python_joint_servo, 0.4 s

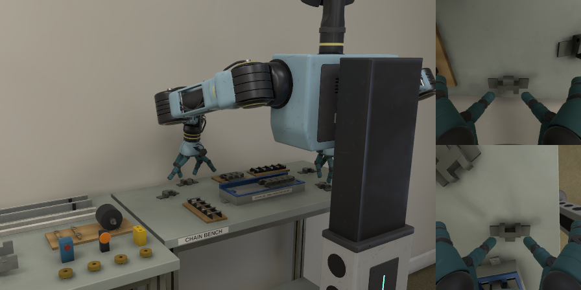R joints 62 84 -93 134 65 -70 -111, 305 -292 42, 0 0 -100, -97 25 0, 112, tips 19 -92 115, 19 92 115, -19 33 131, -19 -28 131. L joints 73 24 -90 68 -107 73 138, 579 132 41, 12 0 -99, -4 100 0, 112, tips 19 92 115, 19 -91 115, -19 -30 131, -19 30 132. Torso joints 768. Base. Camera -739 828 483, 83 -51 -22, -52 -85 1
right.servo_j([1.078, 1.471, -1.630, 2.345, 1.129, -1.222, -1.934])
right.gripper.move(0.112)
right.move_thumb(0.019, -0.092, 0.115)
right.move_index(0.019, 0.092, 0.115)
right.move_middle(-0.019, 0.033, 0.131)
right.move_ring(-0.019, -0.028, 0.131)
left.servo_j([1.275, 0.422, -1.565, 1.183, -1.870, 1.277, 2.413])
left.gripper.move(0.112)
left.move_thumb(0.019, 0.092, 0.115)
left.move_index(0.019, -0.091, 0.115)
left.move_middle(-0.019, -0.030, 0.131)
left.move_ring(-0.019, 0.030, 0.132)
torso.move(0.768)
base.move(0.000, 0.000, 0.000)

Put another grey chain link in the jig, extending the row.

right.servo_j([1.044, 1.441, -1.651, 2.310, 1.087, -1.186, -1.913])
right.move_middle(-0.019, 0.033, 0.132)
